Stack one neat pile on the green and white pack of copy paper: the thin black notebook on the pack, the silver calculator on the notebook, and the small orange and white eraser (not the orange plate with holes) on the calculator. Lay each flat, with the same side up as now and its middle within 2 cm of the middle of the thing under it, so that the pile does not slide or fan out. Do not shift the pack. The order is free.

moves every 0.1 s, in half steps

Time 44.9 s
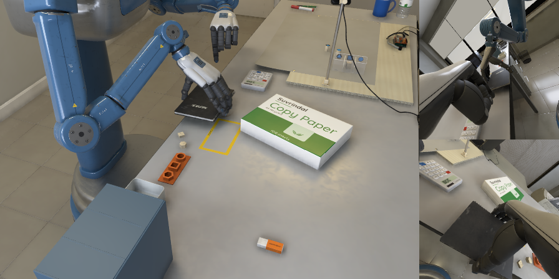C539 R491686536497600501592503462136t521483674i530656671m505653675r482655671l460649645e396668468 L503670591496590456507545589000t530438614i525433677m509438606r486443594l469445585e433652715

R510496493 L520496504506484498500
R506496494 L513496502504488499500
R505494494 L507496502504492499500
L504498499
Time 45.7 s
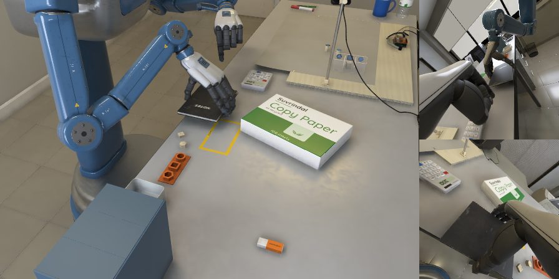C539 R493686535496600501592504462136t521483674i530657672m506653676r482655671l460649645e398668468 L507669592500591459499541591000t530438614i525433677m509438606r486443594l469445585e433652715

R501476497
R505462496
R511456496500498500500e537496499
R524450490500496500500
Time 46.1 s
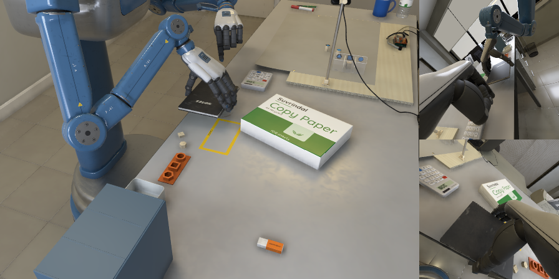C539 R495680535496600501593504462136t521483674i530657672m506653676r482655671l460649645e402667468 L507669592500591459499541591000t530438614i525433677m509438606r486443594l469445585e433652715

R538452482500492500500i499493502
R546464473500484500500
R553478468500480500500
R554488466500476500500
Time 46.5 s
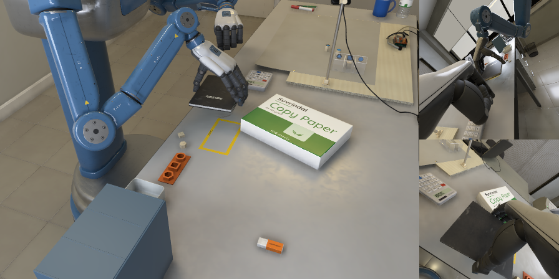C539 R504673530496600501596504472136t521483674i530657671m506653676r482655671l460649645e411663464 L508669592500591459499541591000t530438614i525433677m509438606r486443594l469445585e433652715

R555492468502474499500
R551494469501474497500e515468455
R550494472501474496500
R548496472501474496500
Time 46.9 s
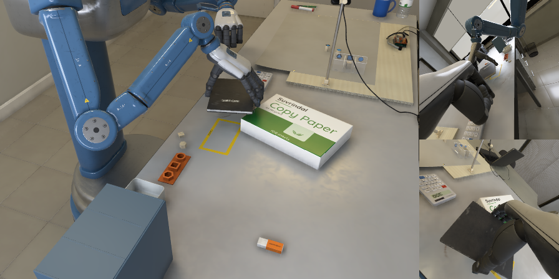C539 R516672524495600500599505491136t521484674i530657671m506653676r482655671l460649645e415657456 L507669592501591459499541591000t530438614i525433677m509438606r486443594l469445585e433652715

R546498473501474497500
R543498476501474497500i500494502
R541496478503474497500
R539496477503474497500
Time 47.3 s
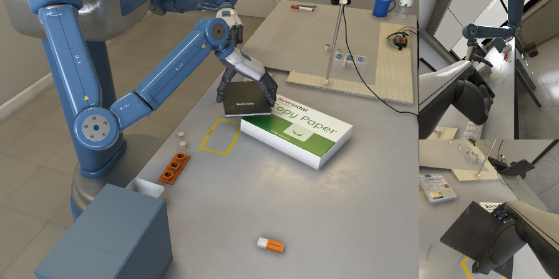C539 R525673519495600499599505511136t521484674i530657671m506653676r482655671l460649645e419652450 L507669592501591459499541591000t530438614i525433677m509438606r486443594l469445585e433652715

R538496475501474497500
R540496475501474496500
R540494475501474496500
R540496475501474497500
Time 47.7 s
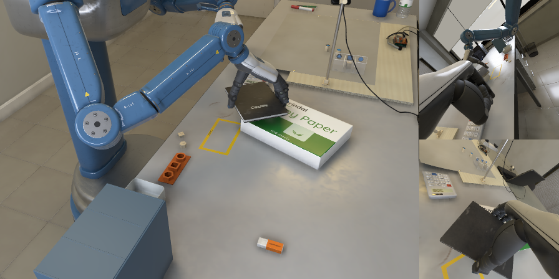C539 R534672514496600498595504530136t521484674i530657671m506653676r482655671l460649645e422646446 L507669592501591459499541591000t530438614i525433677m509438606r486443594l469445585e432652715

R541496477501474497500
R543496478503474497500
R545496475503474497500
R546498473501474497500
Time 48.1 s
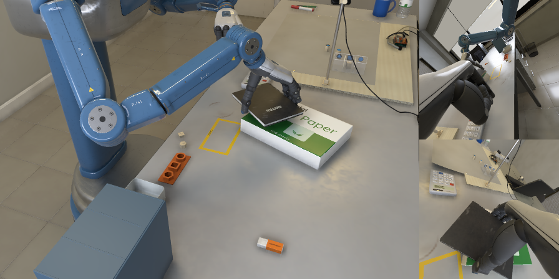C539 R543672510497600498588504548136t521484674i530657671m506653676r482655671l460649645e428641443 L507669592501591459499541591000t530438614i525433677m509438606r486443594l469445585e432652715

R546496473501474497500
R548496472501474497500
R550496472501474497500
R550502472503476495500t499522504i500495501m500491501
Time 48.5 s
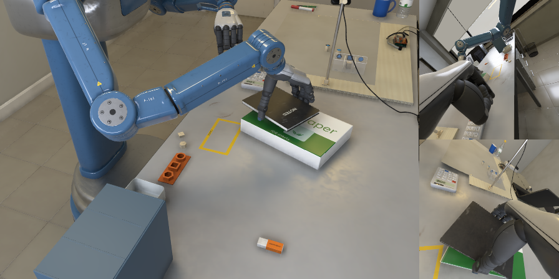C539 R554672504497600498576503565136t521484674i530657671m506653676r482655671l460649645e436636443 L507669592501591459499541591000t530438614i525433677m509438606r486443594l469445585e432652715

R544506473503480495500
R534512476503486495500
R528510483503490495500
R521508487503494497500
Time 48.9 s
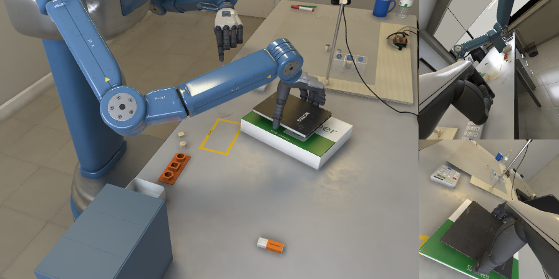C539 R562675500500600500568500574136t521484674i530657671m506653676r482655671l460649645e442634445 L507669592501591459499541591000t530438614i525433677m509438606r486443594l469445585e432652715

R513504489503496497500
R506500494
R499498498499500498500
hold
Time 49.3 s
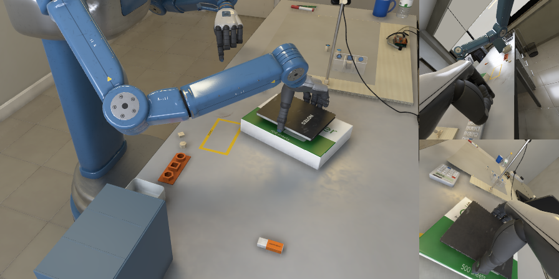C539 R564676499501600501566499575136t521484674i530657671m506653676r482655671l460649645e443634446 L507669592501591459499541591000t530438614i525433677m509438606r486443594l469445585e432652715

hold
R497498499
R497500499
R497502499
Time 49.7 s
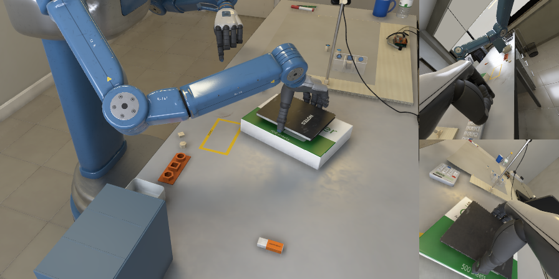C539 R564676499501600501566499575136t522484674i530657671m506653676r482655671l460649645e443634446 L507669592500591459499541591000t530438614i525433677m509438606r486443594l469445585e432652715

R497502499
R498502501
R498502501
R498502501
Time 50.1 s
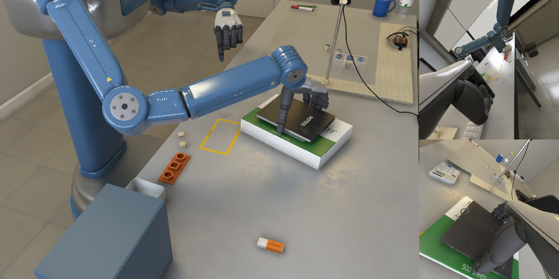C539 R564678499501600501566499575136t522484674i530657671m506653676r482655671l460649645e442635446 L507669592500591459499541591000t530438614i525433677m509438606r486443594l469445585e432652715

hold
R498500501
R498502501
R497496499
hold
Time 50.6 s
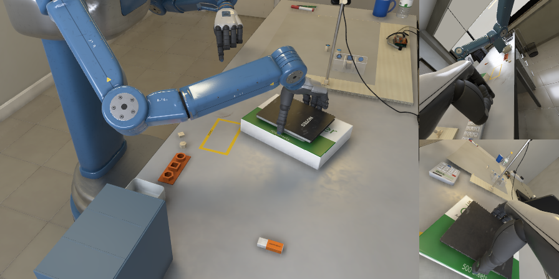C539 R564678499501600501566498575136t522484674i530656671m506653676r482655671l460649645e442635446 L507669592500591459499541591000t530438614i525433677m509438606r486443594l469445585e432652715

hold
R498496501
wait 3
R498496501
Rt498520504i500497502r500493502
Rt498516503i500498501m500493502
R498498501t498512503i500499501m500494502r500495502
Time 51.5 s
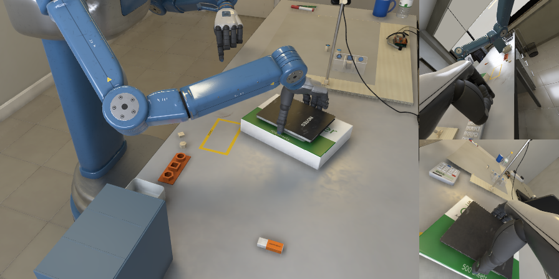C539 R565678499501600501566499575136t522483674i530657671m505653676r482655671l460649645e442635446 L507669592500591459499541591000t530438614i525433677m509438606r486443594l469445585e432652715

Rt499505501i500499500m500498500r500498501
Rt500501500m500499500r501500500
R497498499t500501500i500500499m500500499
Rt500500499m500500499r500500499l500501499
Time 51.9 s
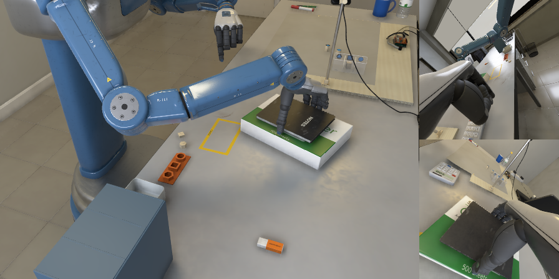C539 R565678499501600501566498575136t522482673i530658670m505655675r483656670l460649645e442635446 L507669592500591459499541591000t530438614i525433677m509438606r486443594l469445585e432652715

Rt500499499i500501499m500501499r500501499l500502499
hold
Rt500495497i500505496m500504497r500505497l500505497
Ri500503498l500506496
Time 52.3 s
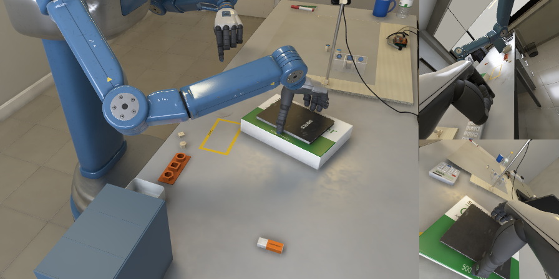C539 R565678499501600501566499575136t522479671i530661668m505658673r482659668l460651643e443635446 L507669592500591459499541591000t530438614i525433677m509438606r486443594l469445585e432652715

hold
Rt500495497i500502499m500504497r500504497l500506496
Rt497493497i500505497m500505496r500506495l500507494
Rt496494497r500505496l500507495
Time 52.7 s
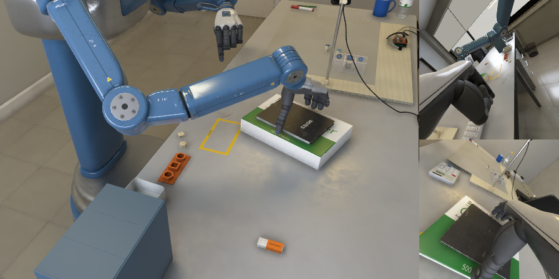C539 R565678499501600501566499575136t520471667i530665665m505663669r482665663l461657639e442635446 L507669592500591459499541591000t530438614i525433677m509438606r486443594l469445585e432652715

Rt496496498i500503499r500502498
Rt502497498i500501500m500502499r500501499l499505496
Rt501497498i500501499m500503498r500502498l500504497
Rt503497498i500501500
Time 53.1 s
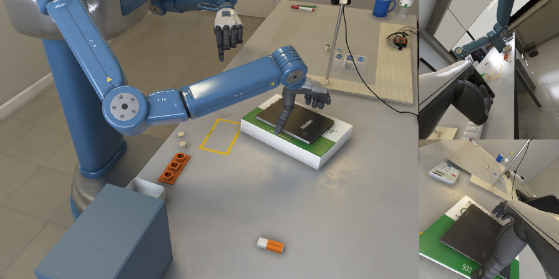C539 R565678499501600501566499575136t520467664i530667664m505666666r482667661l460664634e442635446 L507669592500591459499541591000t530438614i525433677m509438606r486443594l469445585e432652715

Ri500500501
Ri500499501
Ri500499500
hold
R497496499t500501501i500500501m500499501r500499501l499501499
R497484497i500499501
R496470495l500499501
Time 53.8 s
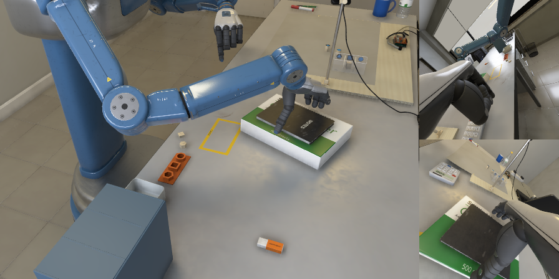C539 R564677499501600501566499575136t521466664i530666666m505667667r482667661l460662635e442634446 L507669592500591459499541591000t530438614i525433677m509438606r486443594l469445585e432652715

R495448491499500503500t500501500i500498501r500498502
R492438482499498503500t500506502i500496502m500498500r500497503l500499501
R484446450498496501500t500502501i500497502m500497502r500498502
R472468419498494501500t500502501i500499500m500499500r500497502l500498502
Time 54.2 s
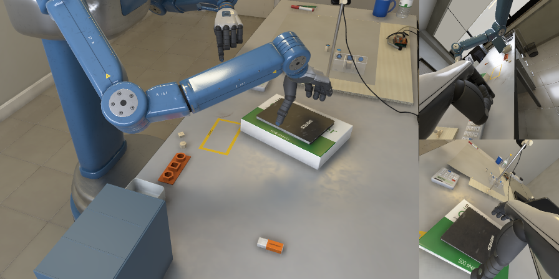C539 R563667494501600499565500576136t521470666i530663668m505665667r482665664l461661636e443630442 L507669592500591459499541591000t530438614i525433677m509438606r486443594l469445585e432652715

R469484401497494499500t500506503i500497501m500498501r500498501
R469490396499492498500t500501502i500499502m500499502
R467494395497490499500t500503501i500500501m501500500
R465492396497490497500t500510504i500495502m500497501
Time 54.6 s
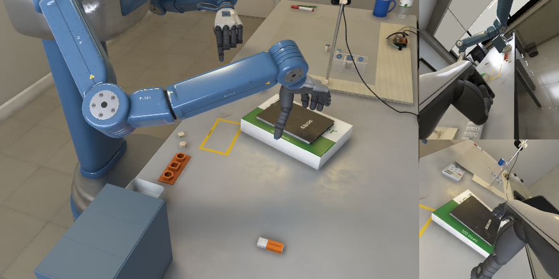C539 R557664473503600498561500580136t521473668i530662669m505663669r482663665l461659637e435626434 L507669592501591459499541591000t530438614i525433677m509438606r486443594l469445585e432652715

R463494398497490497500t500499500i500499500m501500500
R464496400497490497500t500501500i500497501m500499501r500499501l500499501
R466498400497490499500t500492497i500503499m500501500
R465496396496492499500t500497499
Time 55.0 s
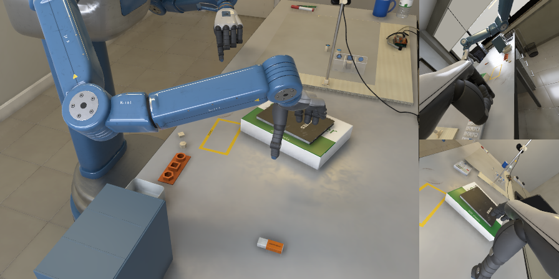C539 R550664452506600497554499584136t521475669i530659670m506662669r482662666l461658638e427623428 L507669592501591459499541591000t530438614i525433677m509438606r486443594l469445585e432652715

R465496396496492499500t500504502i500499501m500499501
R466494393497490497500t500501501i500499501m500498502r500499500
R467494397497490497500t500502501m499500500
R468494399497492497500t500505502i500498501m500499500r500498501l500499501
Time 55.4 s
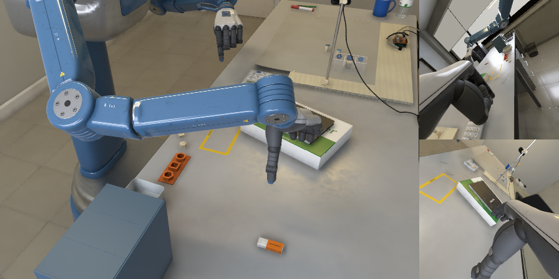C539 R543663430509599496548499588136t521475669i530660670m506661670r482661666l461658638e421619423 L507669592501591459499541591000t530438614i525433677m509438606r486443594l469445585e432652715

R469498401495492497500t500499500i500499501m500498502r500499501e496472482
R468500399496492499500t500501501m500499501r500498502l500498502
R469506401497492499500t500497499r500499501
R469514403497492497500t500500501i500498502m500497502r500498501l500498502
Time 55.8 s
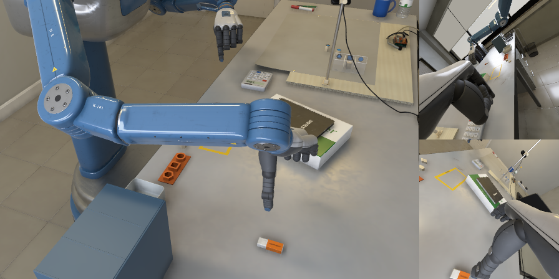C539 R537663409512599495543499590136t521476670i530659671m505660671r482659668l461655641e420614420 L507669592501591459499541591000t530438614i525433677m509438606r486443594l469445585e432652715

R472524412497492499500t501502501i500498501m500499501
R477526421496494499500t501510503i500494502m500497501r500498501l499499500
R482524436496496499500t500501501i500498501m500498501
R482520449496496499500t500501500i500499501m500499500
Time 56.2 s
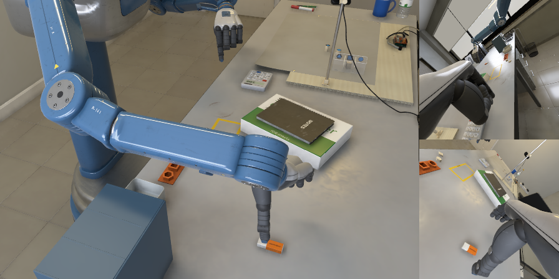C539 R533669392514599496538499593136t522481672i530654673m505657673r483657668l460653641e423611420 L507669592501591459499541591000t530438614i525433677m509438606r486443594l469445585e432652715

R487512464t500505501i500496501m500498500
R490506476t500498499i501500500m500501500
R496502489496500501500t500496499i500502499m500499501l500500501
hold
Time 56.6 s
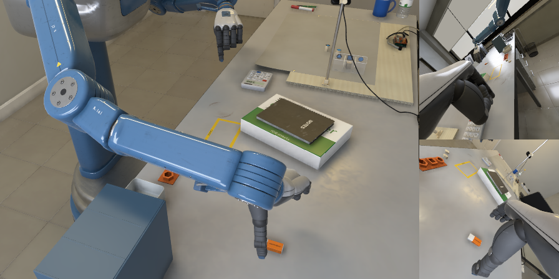C539 R531672386515599495536499593136t521479672i530654673m505657673r483657669l460654641e425610420 L507669592501591459499541591000t530438614i525433677m509438606r486443594l469445585e432652715

R499498503m500499501
hold
R499496503500500500500
R499496503
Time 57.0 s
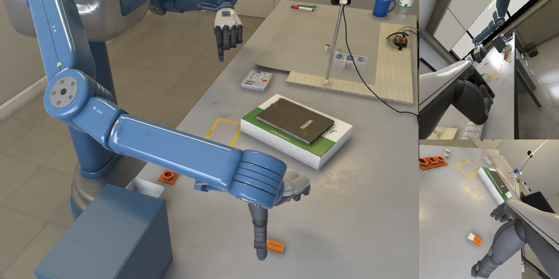C539 R531672386514599494536500593136t521478671i530655673m505656674r483657669l460653642e425610420 L507669592501591459499541591000t530438614i525433677m509438606r486443594l469445585e432652715

L501498502500498500500
L505498503502494499500
L509498501504488501500
L515500500506484500500
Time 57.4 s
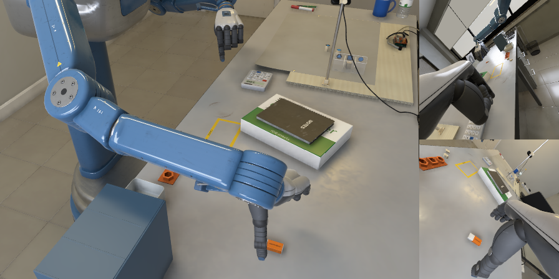C539 R531672386514599494536500593136t521478671i530655673m505656674r483657669l460653642e425610420 L509669592502592461495540592000t530438614i525433677m509438606r486443594l469445585e432653715

L518500498506478500500
L523498499509474501500
L527498498511470501500
L530498497511468501500
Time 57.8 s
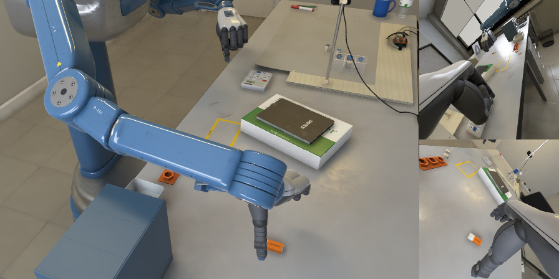C539 R531672386514599494536500593136t521478671i530655673m505656674r483657669l460653642e425610420 L514670591507594467478533592000t530438614i525433677m509438606r486443594l469445585e431655711

L530500497511468501500e498534454
L529500497511468503500
L529500497511468503500
L530498495509470503500
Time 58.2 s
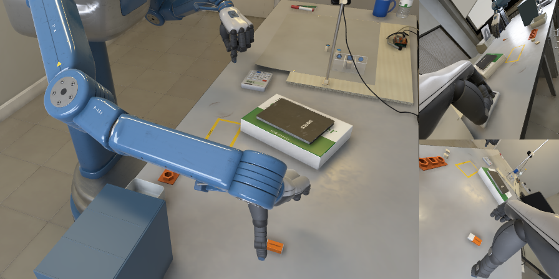C539 R531672386514599494536500593136t521478671i530655673m505656674r483657669l460653642e425610420 L520670591510597477456526586000t530438614i525433677m509438606r486443594l469445585e431662702

L531498492509470503500
L534500494509468503500e521540428
L532500494510468505500
L529502493510468505500
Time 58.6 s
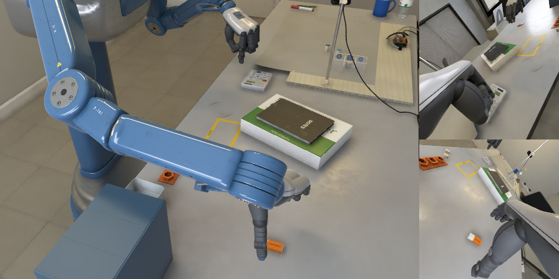C539 R531672386514599494536500593136t521478671i530655673m505656674r483657669l460653642e425610420 L527671590511598485437519576000t530438614i525433677m509438606r486443594l469445585e434669689

L529504493510470505500
L531506492509470508500
L531508492509470508500
L533508492509470508500
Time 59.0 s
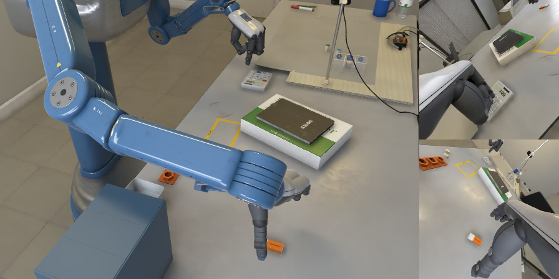C539 R531672386514599494536500593136t521478671i530655673m505656674r483657669l460653642e425610420 L534672588507599492421510561000t530438614i525433677m509438606r486443594l469445585e440675676

L530508490509470508500
L529508491507472508500
R499496503 L523508493506476506500
L520506496504482505500
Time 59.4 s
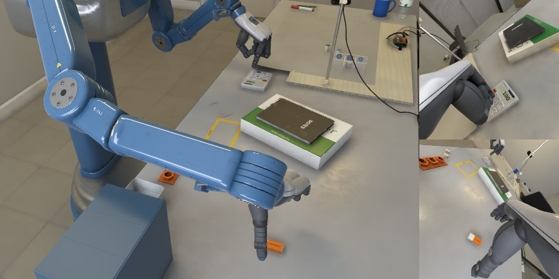C539 R531672386514599494536500593136t521478671i530655673m505656674r483657669l460653642e424610420 L540674586502600498410503544000t530438614i525433677m509438606r486443594l469445585e445678664

L516504497503486503500
L513504500503490501500
L508504499503492501500
hold
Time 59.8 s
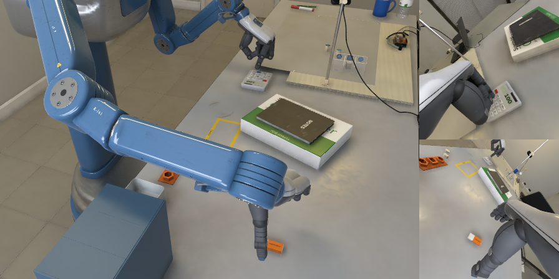C539 R531672386514599494536500593136t521478671i530655673m505656674r483657669l460653642e425610420 L542676586500600500407500536000t530438614i525433677m509438606r486443594l469445585e447678659

hold
hold
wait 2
L499498504
L500498506
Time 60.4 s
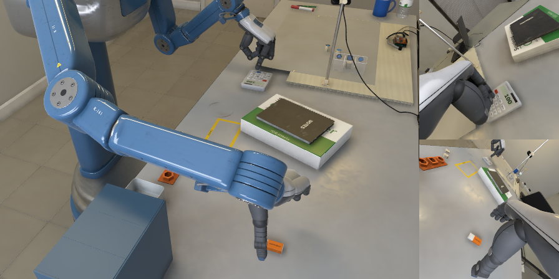C539 R531672386514599494536500593136t521478671i530655673m505656674r483657669l460653642e425610420 L543676586500600500407500536000t530438614i525433677m509438606r486443594l469445585e448678659

hold
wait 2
Lt500500502i500496501
Lt499501522i498482505m499500513
Lt496522552i498452506m498489541
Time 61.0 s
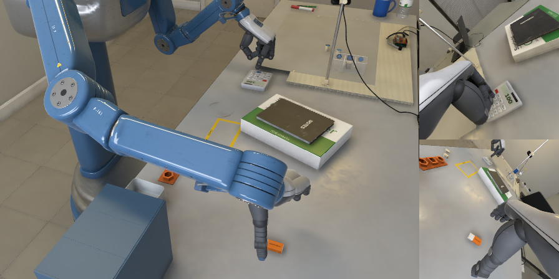C539 R531672386514599494536500593136t521478671i530655673m505656674r483657669l460653642e425610420 L543676586500600500407500536000t530437620i524429678m508438609r486443594l469445585e448678659

Lt493561558i505438503m499450564
Lt494569536i507446498m498419554l501500500
Lt496551509i505463495m502430526
Lt498524497i506480495m503464504
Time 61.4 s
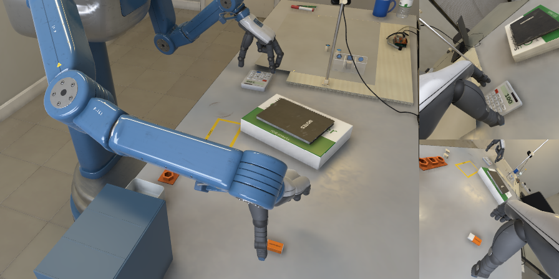C539 R531672386514599494536500593136t521478671i530655673m505656674r483657669l460653642e425610420 L543676586500600500407500536122t522507678i529363680m507363679r486443594l469445585e448678659

Li505489497m502488499
Lm501495500
Li501497499
hold
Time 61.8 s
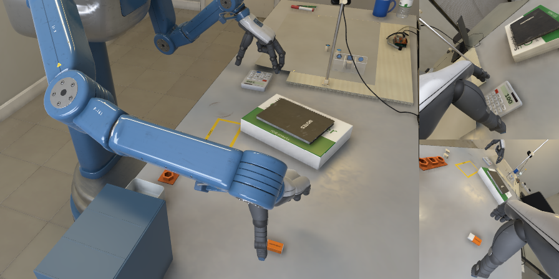C539 R531672386514599494536500593136t521478671i530655673m505656674r483657669l460653642e425610420 L543676586500600500407500536136t521515675i534352677m509351678r486443594l469445585e448678659

L499500503t500492502i500502501m500503500
L498506501t500490502i500503500m500507500
L497510499497500499500i500506500m500510500
L497510499t500496500i500509500m500510500
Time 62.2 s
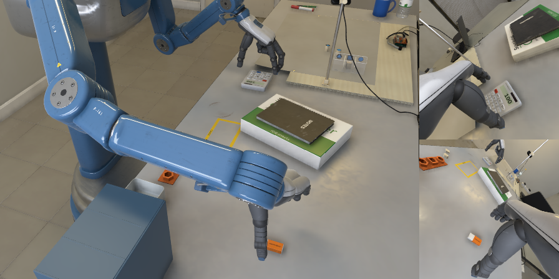C539 R531672386514599494536500593136t521478671i530655673m505656674r483657669l460653642e425610420 L543677586500600499407500536126t521506677i534359678m509358678r486443594l469445585e447678659

L496510501t500498500i500504500m500505500
L498510501t500497500i500503500m500505500
L497510499t500497500i500502500m500503500
L497510499t500499500i500500499m500501500
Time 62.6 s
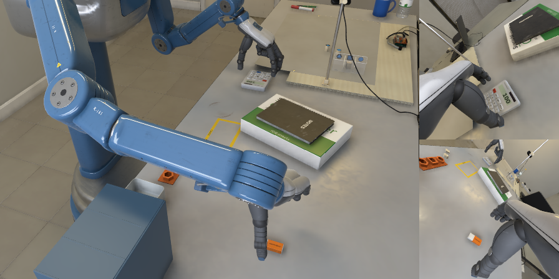C539 R531672386514599494536500593136t521478671i530655673m505656674r483657669l460653642e425610420 L542679585500600499407501536116t521502677i534365678m509365678r486443594l469445585e445678660

L497510499t500502500i500499500m500501500
L498510501t500501500i500499500
L498510501t500491501i500505501m500505500r500499498l501499498
L497512503t501481501i499510501m500509500r500500496l501499496
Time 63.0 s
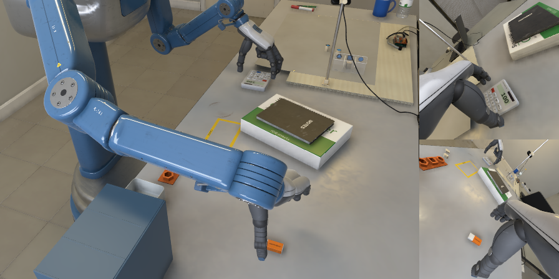C539 R531672386514599494536500593136t521478671i530655673m505656674r483657669l460653642e425610420 L542681585500600499407501536114t521501677i534365678m509367678r486443593l470445584e443679660

L497512503t501476501i499512501m500511499r500500496
L497512503t500507499i500497499m500495500r500500502l500500502
L499510503r500500503l500500503
L499510503r500500503
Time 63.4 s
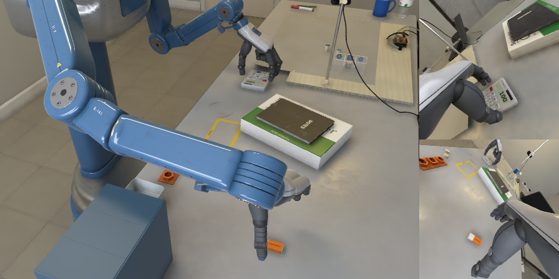C539 R531672386514599494536500593136t521478671i530655673m505656674r483657669l460653642e425610420 L542684585500600499407501536107t522496678i533368678m509368678r486443593l469444584e441679661

L499510503l501500501
L499510503
L498510501
L499510503
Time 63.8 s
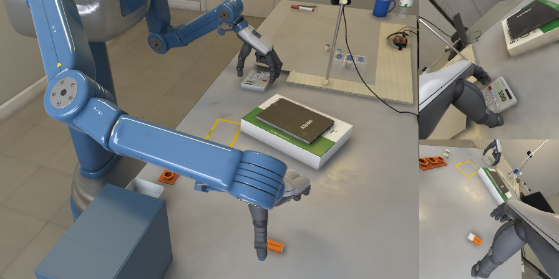C539 R531672386514599494536500593136t521478671i530655673m505656674r483657669l460653642e425610420 L542687585500600499407501536114t521501677i533366678m509366678r486443594l470444585e440679661

L499508503
L501506504
L501506502
L499506503
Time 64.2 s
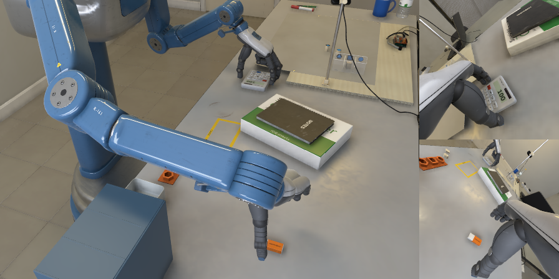C539 R531672386514599494536500593136t521478671i530655673m505656674r483657669l460653642e425610420 L542688585500600499407501536114t521501677i533366678m509366678r486443594l470444585e439678662

L498504501
L498502501
L499502503
L499504503
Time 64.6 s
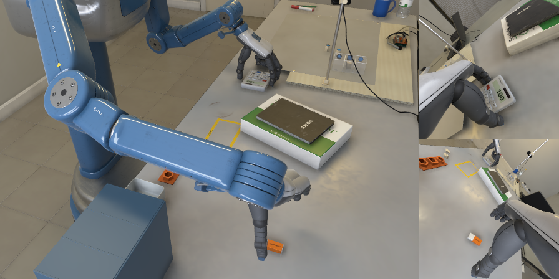C539 R531672386514599494536500593136t521478671i530655673m505656674r483657669l460653642e425610420 L542689585500600499407501536114t521501677i533366678m509366678r486443594l470444585e438679662

L499506503
hold
L499498503
hold
